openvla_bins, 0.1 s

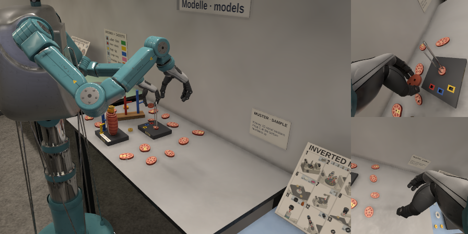R -9 -81 1157, -22 81 54, 96 7 28, 66, tips 15 6 125, 21 87 126, 4 88 125. L -133 -74 1665, 3 91 42, -99 7 -8, 31, tips 15 -19 125, 21 -65 126, 4 -65 126. Base. Camera 750, 0 -91 -41

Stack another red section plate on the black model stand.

126 126 134 135 126 138 178 128 128 128 128 128 128 128 128 128 128 116 122 127 128 128 44 128 128 128 128 128 128 128 128 128 128 128 128
